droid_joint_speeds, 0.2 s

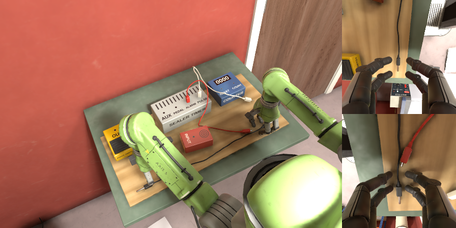R joints -7 -35 87 47 42 -121 49, 444 -154 24, 0 0 -100, 100 -1 0, 25, tips 18 -21 146, 18 21 147, -18 21 147, -18 -22 147. L joints 16 -26 84 55 61 -149 45, 447 306 106, 0 0 -100, -100 0 0, 30, tips 18 23 147, 18 -23 147, -18 -22 147, -18 23 147. Torso joints 735. Base. Camera 25 379 956, 56 -23 -80, -47 -88 -8

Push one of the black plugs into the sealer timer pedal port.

[0.01, 0.01, -0.02, 0.00, -0.01, 0.02, -0.02, 0.85, 0.000, 0.015, -0.005, 0.000, -0.029, -0.011, 0.000, -0.027, -0.012, 0.000, 0.023, -0.012, 0.00, 0.00, 0.00, 0.00, 0.00, 0.00, 0.00, 0.76, 0.000, 0.000, 0.000, 0.000, 0.000, 0.000, 0.000, 0.000, 0.000, 0.000, 0.000, 0.000, 0.000, 0.000, 0.000, 0.00]
